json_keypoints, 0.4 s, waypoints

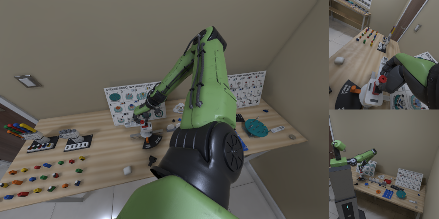R 409 -312 193, -3 10 -99, 87 50 2, 22, tips 14 27 124, 24 64 125, 6 64 125, -10 40 59. Base. Head -58 50. Camera 91 -66 757, 34 -54 -77, -85 -53 0
{"arm": {"points": [412.4, -324.1, 312.7, 390.4, -322.6, 192.9, 426.7, -301.6, 193.9], "thumb": [14.0, 27.1, 123.9], "index": [24.1, 63.9, 125.1], "middle": [5.8, 64.2, 124.8], "ring": [-9.7, 40.1, 58.9]}, "base": [0.0, 0.0, 0.000], "head": [-1.011, 0.873]}

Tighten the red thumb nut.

{"arm": {"points": [412.6, -324.0, 312.5, 386.9, -324.6, 192.6, 430.7, -299.2, 193.8], "thumb": [14.1, 23.9, 124.0], "index": [24.1, 69.9, 125.1], "middle": [5.8, 69.3, 124.8], "ring": [-9.7, 40.2, 63.9]}}
